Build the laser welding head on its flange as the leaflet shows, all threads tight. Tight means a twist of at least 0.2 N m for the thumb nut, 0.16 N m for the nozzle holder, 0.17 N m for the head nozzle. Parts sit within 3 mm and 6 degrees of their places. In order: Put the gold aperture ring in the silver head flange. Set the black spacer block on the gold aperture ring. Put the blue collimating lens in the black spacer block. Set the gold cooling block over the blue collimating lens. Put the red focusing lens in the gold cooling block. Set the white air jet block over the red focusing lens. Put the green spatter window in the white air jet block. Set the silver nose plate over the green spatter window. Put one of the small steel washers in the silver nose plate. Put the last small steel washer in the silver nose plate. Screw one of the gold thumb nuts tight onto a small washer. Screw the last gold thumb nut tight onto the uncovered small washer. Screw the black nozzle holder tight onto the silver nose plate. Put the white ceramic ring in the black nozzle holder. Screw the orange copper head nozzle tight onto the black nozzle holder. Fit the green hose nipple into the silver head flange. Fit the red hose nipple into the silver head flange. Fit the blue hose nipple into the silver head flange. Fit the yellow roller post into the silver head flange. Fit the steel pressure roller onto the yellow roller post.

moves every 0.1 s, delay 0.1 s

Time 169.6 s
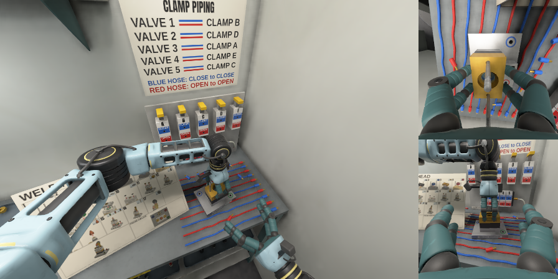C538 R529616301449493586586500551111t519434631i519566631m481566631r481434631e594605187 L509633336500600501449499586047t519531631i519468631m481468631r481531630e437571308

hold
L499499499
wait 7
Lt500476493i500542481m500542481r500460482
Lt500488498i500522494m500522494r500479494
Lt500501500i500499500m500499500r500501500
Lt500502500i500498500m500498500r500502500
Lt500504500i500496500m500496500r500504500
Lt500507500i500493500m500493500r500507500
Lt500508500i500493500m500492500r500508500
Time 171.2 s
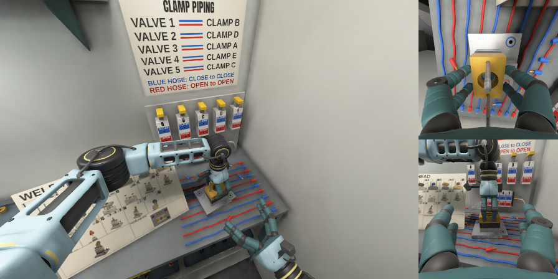C538 R529616301449493586586500551111t519434631i519566631m481566631r481434631e594605187 L509632336500600500449499586054t519535631i519464631m481465631r481535630e437571308

Lt500505500i500496500m500495500r500505500
Lm500498500
L500498499
L500494499
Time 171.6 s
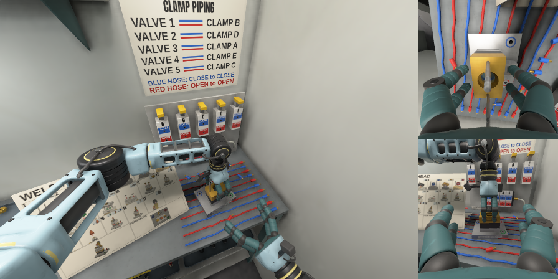C538 R529616301449493586586500551111t519434631i519566631m481566631r481434631e594605187 L509632336500600500449500586065t519541631i519459631m481459631r481541630e437571308

L500488499
L499480499
L499471499
L499463499
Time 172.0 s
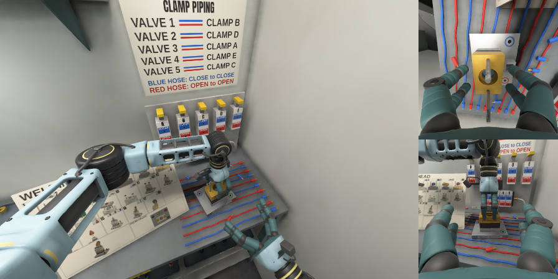C538 R529616301449493586586500551111t519434631i519566631m481566631r481434631e594605187 L509627336500600500449500586065t519541631i519459631m481459631r481541630e437569309

L499458499
L498455498i500499500
L494456495t500501500m500499500r500501500
L489459489
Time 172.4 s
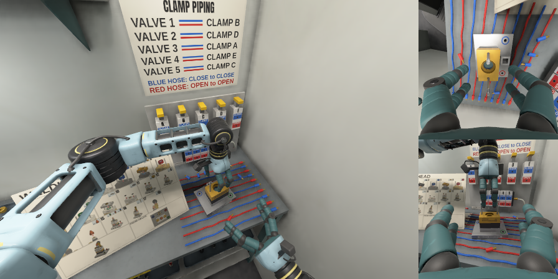C538 R529616301449493586586500551111t519434631i519566631m481566631r481434631e594605187 L508613336500600501449499586066t519541631i519459631m481459631r481541630e436563309

L482465482t500503500i500497500m500497500r500503500
L476469476t500501500i500499500m500499500r500501500
L471473472t500503500i500496500m500496500r500504500
L469475470t500500501i500499500m500499500r500501500
